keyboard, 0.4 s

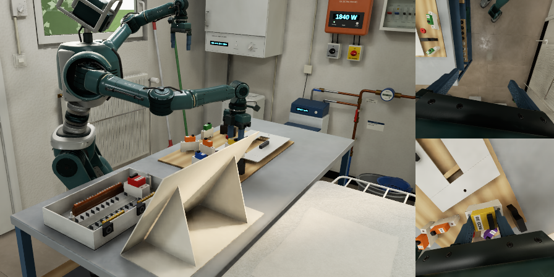R 126 518 1417, -1 100 0, 62 0 -79, 45. L -133 232 2042, 0 100 0, -70 0 72, 110. Base. Camera 624, 1 34 94, 100 -4 0

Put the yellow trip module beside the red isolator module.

R> a15 r34 s13 e7 x12
